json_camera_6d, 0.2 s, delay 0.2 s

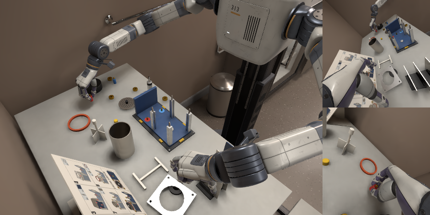R -339 -54 1100, -1 74 68, -64 51 -57, 7, tips 15 34 124, 23 56 125, 6 57 125, -10 42 56, -22 42 51. L 92 194 638, 3 70 71, 79 42 -44, 96, tips 15 12 123, 23 -106 124, 6 -106 125, -10 -41 66, -21 -39 60. Base. Camera 1678, -3 -70 -71
{"right": {"position": [-0.339, -0.054, 1.100], "rotation": [0.765, 0.442, -0.468, -0.643, 0.513, -0.568], "gripper": 0.007, "thumb": [0.015, 0.034, 0.124], "index": [0.023, 0.056, 0.125], "middle": [0.006, 0.057, 0.125], "ring": [-0.010, 0.042, 0.056], "little": [-0.022, 0.042, 0.051]}, "left": {"position": [0.092, 0.194, 0.638], "rotation": [0.609, -0.581, 0.541, 0.793, 0.418, -0.444], "gripper": 0.096, "thumb": [0.015, 0.012, 0.123], "index": [0.023, -0.106, 0.124], "middle": [0.006, -0.106, 0.125], "ring": [-0.010, -0.041, 0.066], "little": [-0.021, -0.039, 0.060]}, "base": [0.000, 0.000, 0.000]}

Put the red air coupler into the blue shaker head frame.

{"right": {"position": [-0.289, -0.056, 1.034], "rotation": [0.831, 0.373, -0.413, -0.556, 0.560, -0.614], "gripper": 0.000, "thumb": [0.017, 0.050, 0.119], "index": [0.022, 0.047, 0.123], "middle": [0.005, 0.049, 0.122], "ring": [-0.010, 0.042, 0.056], "little": [-0.021, 0.041, 0.052]}, "left": {"position": [0.092, 0.194, 0.637], "rotation": [0.609, -0.580, 0.541, 0.793, 0.418, -0.444], "gripper": 0.096, "thumb": [0.015, 0.012, 0.123], "index": [0.023, -0.106, 0.124], "middle": [0.005, -0.106, 0.125], "ring": [-0.010, -0.041, 0.066], "little": [-0.021, -0.039, 0.060]}, "base": [0.000, 0.000, 0.000]}
